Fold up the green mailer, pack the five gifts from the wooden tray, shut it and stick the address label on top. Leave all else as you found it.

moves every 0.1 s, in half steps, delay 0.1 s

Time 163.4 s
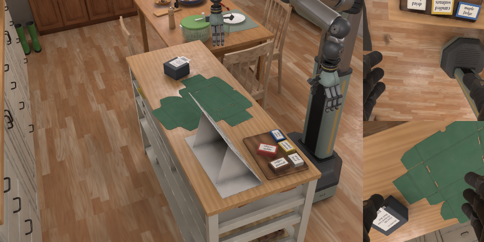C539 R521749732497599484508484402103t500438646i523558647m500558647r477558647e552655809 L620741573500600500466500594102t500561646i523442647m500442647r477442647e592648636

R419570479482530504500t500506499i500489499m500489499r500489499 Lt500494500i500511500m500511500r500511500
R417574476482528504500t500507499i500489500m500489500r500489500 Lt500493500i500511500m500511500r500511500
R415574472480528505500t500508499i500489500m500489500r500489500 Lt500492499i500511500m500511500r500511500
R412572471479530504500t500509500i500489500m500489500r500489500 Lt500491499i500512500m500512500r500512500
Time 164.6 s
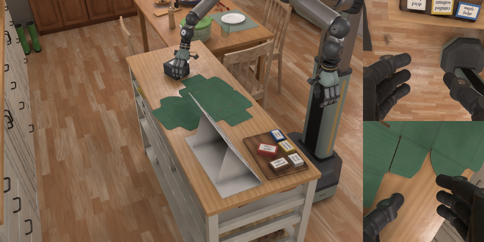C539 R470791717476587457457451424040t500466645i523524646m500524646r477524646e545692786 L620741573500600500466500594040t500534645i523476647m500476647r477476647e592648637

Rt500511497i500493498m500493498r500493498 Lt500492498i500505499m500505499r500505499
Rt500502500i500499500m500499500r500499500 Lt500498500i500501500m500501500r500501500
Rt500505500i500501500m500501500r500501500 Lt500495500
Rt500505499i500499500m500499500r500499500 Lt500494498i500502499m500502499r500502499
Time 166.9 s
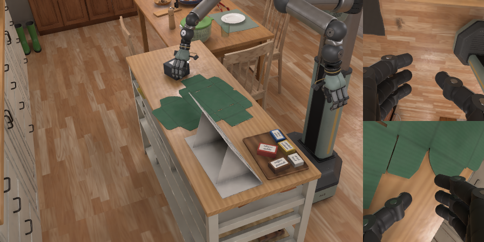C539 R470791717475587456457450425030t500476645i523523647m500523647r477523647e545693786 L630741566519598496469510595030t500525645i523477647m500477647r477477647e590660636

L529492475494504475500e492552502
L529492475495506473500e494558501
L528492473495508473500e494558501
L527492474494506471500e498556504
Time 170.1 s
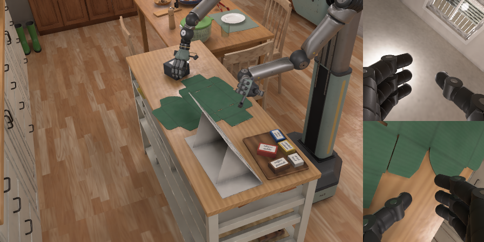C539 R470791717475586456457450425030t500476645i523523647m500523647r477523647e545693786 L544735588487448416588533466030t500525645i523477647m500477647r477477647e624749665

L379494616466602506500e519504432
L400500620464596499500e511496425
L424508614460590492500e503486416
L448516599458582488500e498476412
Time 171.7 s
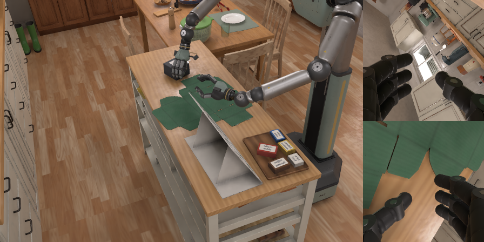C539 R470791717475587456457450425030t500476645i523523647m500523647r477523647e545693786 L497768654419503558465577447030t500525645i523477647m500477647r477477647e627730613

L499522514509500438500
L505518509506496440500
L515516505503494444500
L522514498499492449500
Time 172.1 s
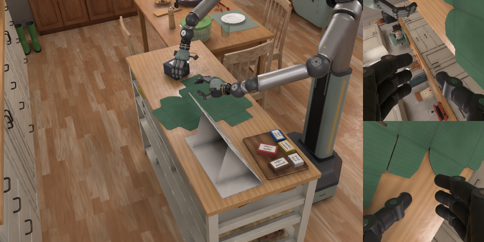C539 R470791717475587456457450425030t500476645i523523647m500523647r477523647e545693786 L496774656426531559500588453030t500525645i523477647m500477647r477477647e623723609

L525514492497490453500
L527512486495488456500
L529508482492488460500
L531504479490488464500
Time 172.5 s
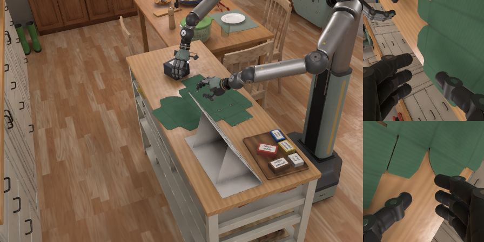C539 R470791717475587456457450425030t500476645i523523647m500523647r477523647e545693786 L502778655437557553535581454030t500525645i523477647m500477647r477477647e620717607

L532502476489488467500e482464497
L531502474487486471500
L530498472487486475500
L528496473489488478500
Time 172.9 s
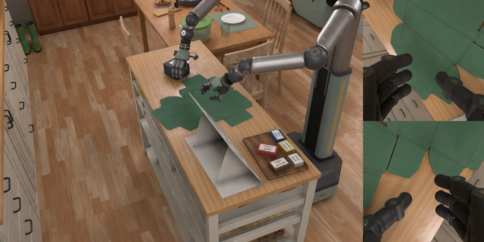C539 R470791717475587456457450425030t500476645i523523647m500523647r477523647e545693786 L508780649449576541559566453030t500525645i523477647m500477647r477477647e618710605

L526494473489488481500
L524494474488490484500
L522494475489492486500
L518492480491492489500
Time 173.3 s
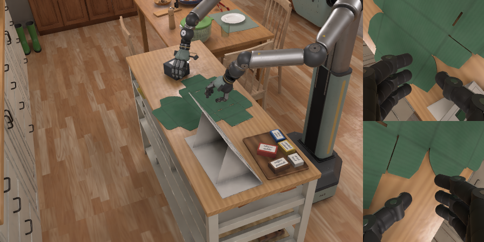C539 R470791717475587456457450425030t500476645i523523647m500523647r477523647e545693786 L514779642458585530572552453030t500525645i523477647m500477647r477477647e616706604

L517494485492492491500
L513494487493494493500
L510494489495496496500
L507496493496498498500
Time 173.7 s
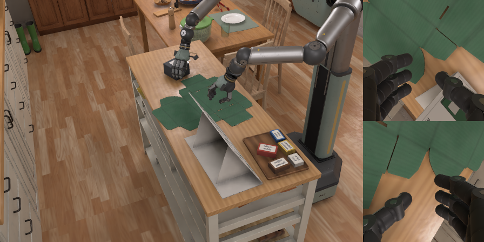C539 R470791717475587456457450425030t500476645i523523647m500523647r477523647e545693786 L517778638463590522578544455030t500525645i523477647m500477647r477477647e616703603

hold
hold
L503498501
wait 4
L504498500
hold
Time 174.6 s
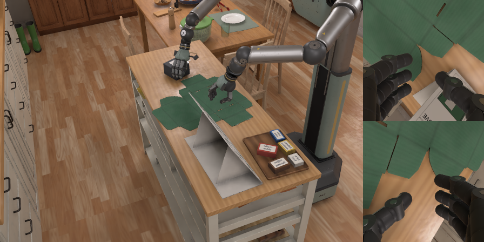C539 R470791717475587456457450425030t500476645i523523647m500523647r477523647e545693786 L518778637463591521578542455030t500525645i523477647m500477647r477477647e615703603

hold
L504496502
hold
R503500501 L503502501
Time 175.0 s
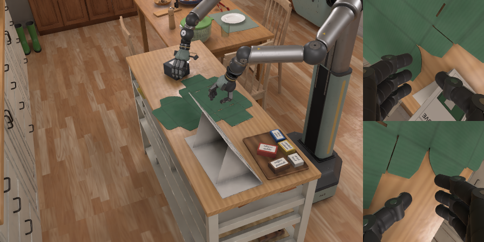C539 R470791717475587456457450425030t500476645i523523647m500523647r477523647e545693786 L518778637463591521578542455030t500525645i523477647m500477647r477477647e616703603

R503510501 L503518501
R502524499 L503538501
R503540501 L503560501
R504552502500502500500 L501576502
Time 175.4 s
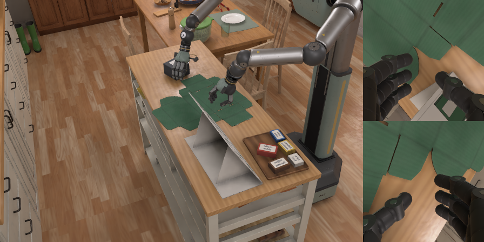C539 R470796717475587456457450425030t500476645i523523647m500523647r477523647e546697783 L518786637463591521579542455030t500525645i523477647m500477647r477477647e615707605

R507554500 L503584505
R510550501 L506582506
R510538501 L506570506
R513522502 L505554509
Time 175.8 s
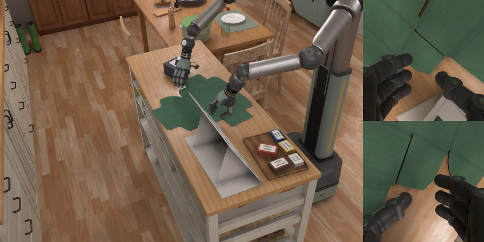C539 R471807717475587457456450425030t500476645i523523647m500523647r477523647e548703779 L518802638464591521579542455030t500525645i523477647m500477647r477477647e615713609

R516506500 L507530512500502500500
R525502499 L511510514
R534502503500502500500t500496501 L516500511e504498495
R546502507500506500500 L528498504500502500500
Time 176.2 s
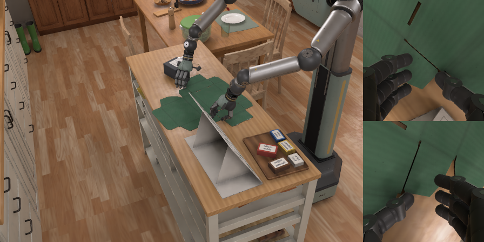C539 R474808716475587457456450425027t500479644i523523647m500523647r477523647e548704780 L519808640464591522578542454029t500524645i523477647m500477647r477477647e615716612

R565502507500506500500t500494502e502490553 L540498501500506500500
R579500510500506500500 L549500500500508500500
R583500513499508498500t500493502 L556500499501508502500
R578500513499508498500t500493502 L558500500501508502500
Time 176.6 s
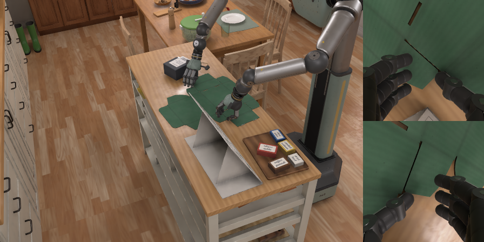C539 R489808719472586458452450428027t500478645i523523647m500523647r477523647e550701797 L530808640465591523576542450030t500524645i523477647m500477647r477477647e623717605

R579500510499508498500 L559500501500510500500
R580502508499508498500t500493502e512500535 L559500501502510499500
R578504509500508500500t500493501 L557500501502508499500
R580504512502508499500 L556500499500508500500t500501501
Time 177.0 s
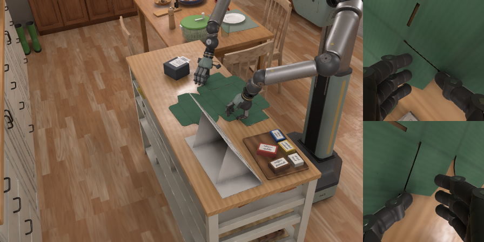C539 R503808721469586460448449431029t500476645i523523647m500523647r477523647e552701805 L541808641466591525572542446029t500524645i523477647m500477647r477477647e630716600

R582502511501508497500 L551500499500508500500
R578500509499506498500 L545502501500506500500t500502501
R564500508500506500500e508502516 L534502503500506500500
R548504506 L527502502
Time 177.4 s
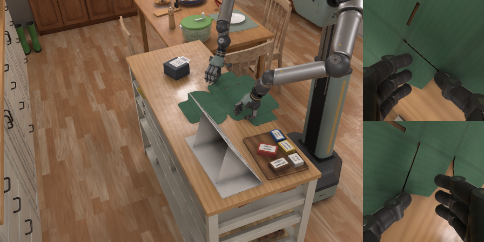C539 R519808723467586462445450434031t500475645i523523647m500523647r477523647e555702812 L551808640467591527569542442028t500523645i523477647m500477647r477477647e639716595

R525504503 L515502502502502499500t500503501
R513504502499500498500
Lt500504501
hold
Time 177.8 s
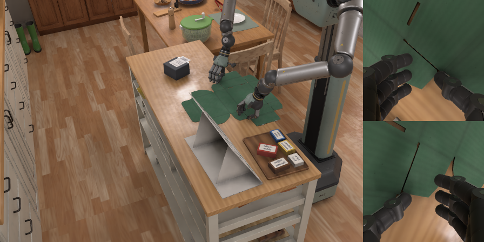C539 R522808723467586462444450434030t500475645i523523647m500523647r477523647e556702814 L554808640468591528568542441028t500523645i523477647m500477647r477477647e641715594

R507498500 L503500501t500506501i500499500m500499500r500499500
R507480500 L501492495507506503500t500510500i500495500m500495500r500495500
R511460498 L498480489512512509500t500514500i500492500m500492500r500492500
R542456488495496503500t500501500 L495466484518518515500t500513500
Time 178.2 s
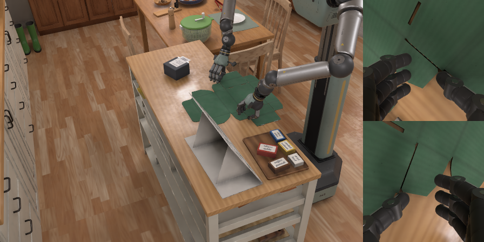C539 R523805723467587462444450434034t500471646i523523647m500523647r477523647e556701814 L553807640468589531566545440036t500528645i523475647m500475647r477475647e642715593

R581466479491492505500t500504500 L493464481524524516500t500504500
R604482471493488507500e510512508 L481476476524526516500t500499500
R609492464491488508500t500504500e506520499 L468492475524526516500t500497500
R607496465490488506500t500502500e511530498 L462502476525526515500t500497500
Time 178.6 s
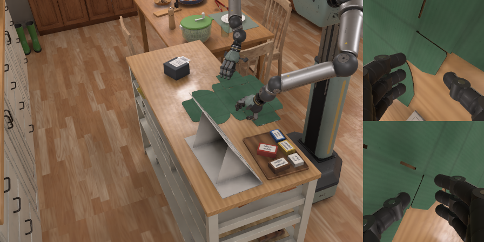C539 R541799718467583455450444433032t500474646i523523647m500523647r477523647e558701819 L550801636465578552549562438048t500535645i523469647m500469647r477469647e644713591

R603494470490488506500t500501500e513534499 L462506476524526516500
R600492472490490506500e513536494 L464506480524524516500
R596492472490490506500e512540488 L468506482523520514500e401494560
R589504474491490505500e514546480 L472504482519518512500
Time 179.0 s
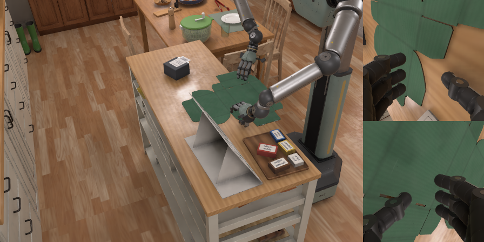C539 R563798710467578447458438434030t500475646i523523647m500523647r477523647e561708818 L542803631468562571529578445046t500533645i523469647m500469647r477469647e630714598

R576520479491492505500e515552475 L474502481514516512500e407516597
R553536487493494504500 L479496489511512510500e436526583
R524544497 Le473518544
R509542499 L503496501
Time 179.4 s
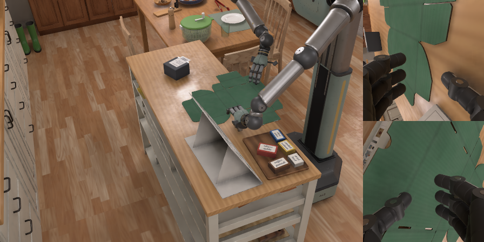C539 R577804706468574442464433435030t500475646i523523647m500523647r477523647e565720812 L536803628473553581517585450046t500533645i523469647m500469647r477469647e611716617

R504536500
R503526501t500500499 L501500513
L492500537e503496493
L486500562e504494488
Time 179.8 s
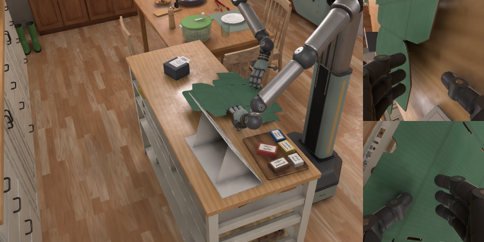C539 R577810706468574441464433435029t500476645i523523647m500523647r477523647e566722811 L536803630473553580517585450046t500533645i523469647m500469647r477469647e611716617

L486498577e505500492
Rt500498501 L486500581e501506502
L484500578e497510511
Rt500497501 L486500569e495510515
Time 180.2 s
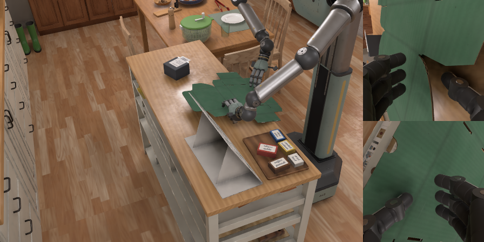C539 R577810706468574441464433435029t500477644i523523647m500523647r477523647e566723811 L532804646473553580518585450046t500533645i523469647m500469647r477469647e612716614

L488498561
R496492500498504501500 L492496545
R487478498497510502500 L498498520
R474468492496516505500
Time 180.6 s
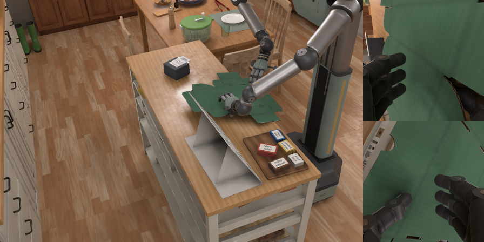C539 R576809706466574441463432436030t500475645i523523647m500523647r477523647e566723811 L529804657473553580518585450046t500533645i523469647m500469647r477469647e612718616

R458468486494516506500
R442474477495512503500t500501500e484484489
R426488470e473474483
R427500469e477480481
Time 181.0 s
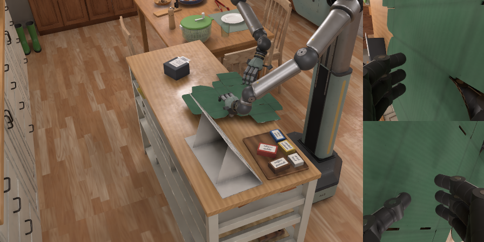C539 R565803702458571443458429443031t500475645i523523647m500523647r477523647e565721811 L529804657472553580518585450046t500533645i523469647m500469647r477469647e612718616

R440512478e484490482
R462522488 L504496502t500499499
R486526497
R501524502
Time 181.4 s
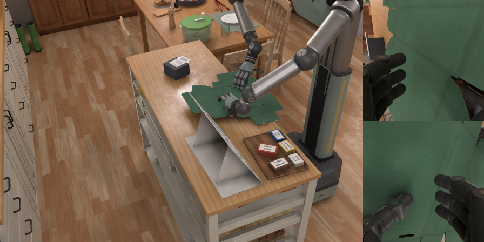C539 R553807698459571443458429443025t500480643i523523647m500523647r477523647e561719807 L529804657472553580517585450046t500533645i523469647m500469647r477469647e612718616

Rt500495502
R500510500t500491503
Rt500488504
Rt500487504 Lt500498500
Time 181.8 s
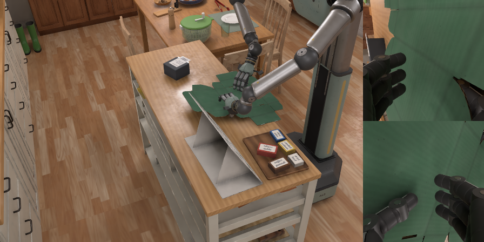C539 R554808698459571443458430443022t500483642i523523647m500523647r477523647e562720806 L529804657473553581517585450047t500534644i523469647m500469647r477469647e612718616

Rt500485504 L505494501500502504500
Rt500484505 L515480502507506515500
Rt500482505 L530466503511510526500t500497500
Rt500481505 L542458503508516540500
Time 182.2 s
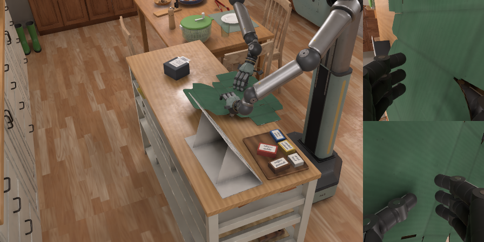C539 R554807698459571443458430443023t500482643i523523647m500523647r477523647e562720806 L531801657471548583509588453047t500534645i523469647m500469647r477469647e614718614

Rt500480505 L551454507502520546500
Rt500480505 L557454512499520548500t500496500
Rt500479504 L560464515497520549500
Rt500479504 L563474515492520549500t500495500
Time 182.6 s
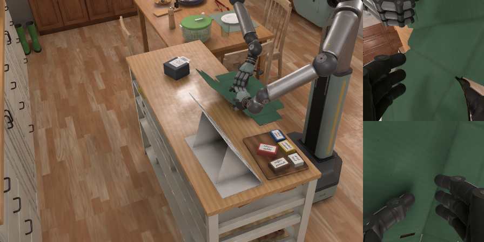C539 R554807697459571443458429443026t500479644i523523647m500523647r477523647e562720806 L542792659469537588472585455048t500535645i523469647m500469647r477469647e628718602

Rt500479504 L566486516487518548500t500494500
Rt500479504 L565494514486518546500
Rt500478504 L564504513485518544500t500494499
Rt500478503 L559510509486516539500t500494499
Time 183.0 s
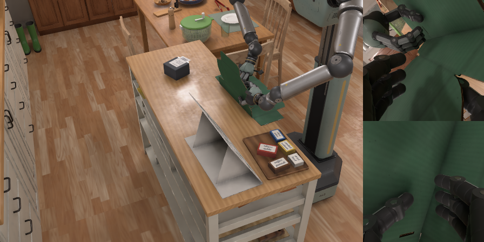C539 R554807697459571442458429443028t500478644i523523647m500523647r477523647e561720806 L555789662469534589438563454048t500534646i523469647m500469647r477469647e641716594

L550512505488512531500t500493499
L529510501493508516500t500494499
L506504499498502501500
L482498494501494483500
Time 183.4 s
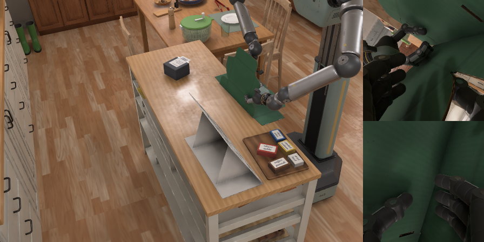C539 R554807697459571442458429443029t500477644i523523647m500523647r477522647e561720806 L563791663469534589424547456046t500532645i523469647m500469647r477469647e647714591

L463494490502488468500t500495498
L450490484505484457500
L445490475506480452500
L446496470510480452500t500499499
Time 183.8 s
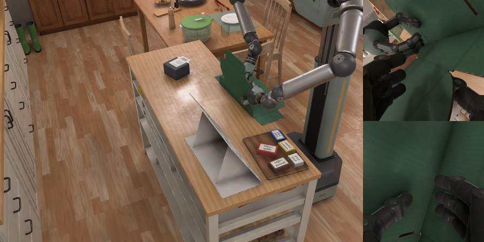C539 R554807697459571442458429443029t500476644i523523647m500523647r477523647e561720806 L555790660470539587442565451043t500529644i523469647m500469647r477469647e642714592

L450504460514480454500
L462514441513480457500t500501500
Rt500480503 L475518424510482463500t500502501
L491518416510486470500
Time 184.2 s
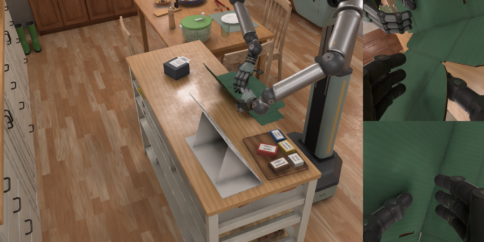C539 R554807697459571442458429443029t500476644i523523647m500523647r477523647e561720806 L545792647470541586478585452043t500530644i523469647m500469647r477469647e631714598

L501518417509488473500t500503501
L504516434506490480500
L506514456504494488500
Rt500481503 L506510480501498495500
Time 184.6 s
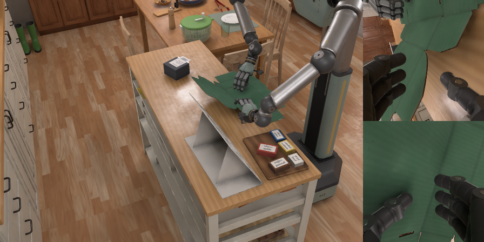C539 R554807697459571442458429443029t500476644i523523647m500523647r477523647e561720806 L546796632470540587495590457045t500532645i523469647m500469647r477469647e624714603

hold
L499498503
hold
Rt500481503 L502502503498498497500t500498500i500502500m500502500r500502500
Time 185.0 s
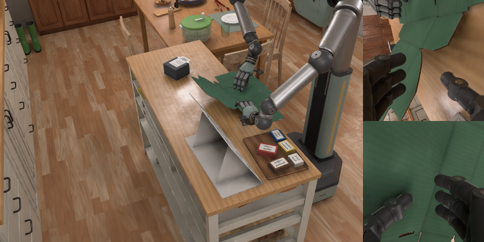C539 R554807697459571442458429443029t500477644i523523647m500523647r477523647e561720806 L546796631470540587495590457045t500532645i523469647m500469647r477469647e623714603

L513514506493492488500t500495500i500505500m500505500r500505500
Rt500481503 L526524505488484480500
L534530505483480473500t500495500i500505500m500505500r500505500
L533530508483480473500t500499500i500501500m500501500r500501500
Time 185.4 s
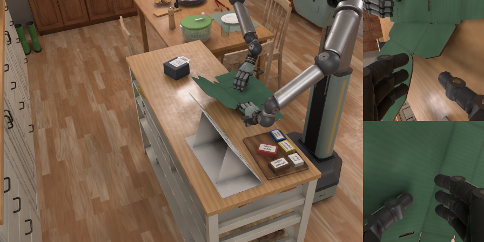C539 R554807697459571442458429443029t500477644i523523647m500523647r477523647e561720806 L550801632468552580513585450036t500528645i523474647m500474647r477474647e633715597

Rt500482503 L512518520490488483500t500491498i500505499m500505499r500505499
L494504532t500498500i500502500m500502500r500502500
L485498540t500495499i500503500m500503500r500503500e491500505
L491492538t500488497i500507499m500507499r500507499
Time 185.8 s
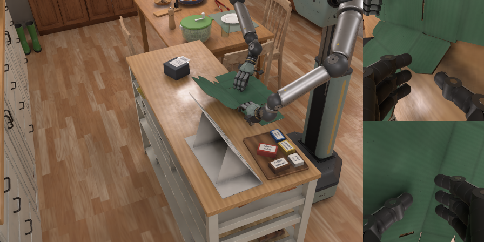C539 R554807697459571442458429443028t500477644i523523647m500523647r477523647e561720806 L551804637468557575522582447029t500524644i523477646m500477646r477477646e636716596

L508472533t500501500i500501500m500501500r500501500
L528454530t500503501i500499500m500499500r500498500
Rt500482503 L535448535t500507502
L530454545t500505502
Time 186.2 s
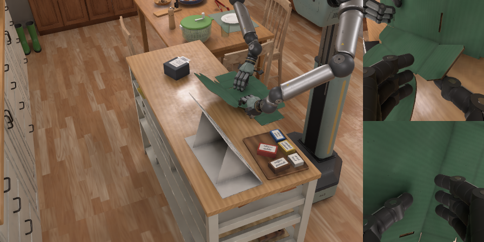C539 R554807697459571443458429443028t500477644i523523647m500523647r477523647e561720806 L554797643468558575522582447027t500523644i523478646m500478646r477478646e642714593

L517464555
L505472565t500501500
L489488567
L480504566t500498499
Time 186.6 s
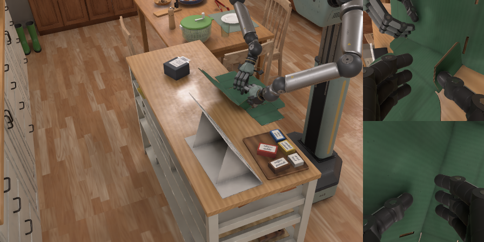C539 R554807697459571443458429443028t500477644i523523647m500523647r477523647e561720806 L557790656468558575522582447033t500528646i523477646m500477646r477477646e648713590

L470520563
L465532554t500497499
L465538538
L468534524
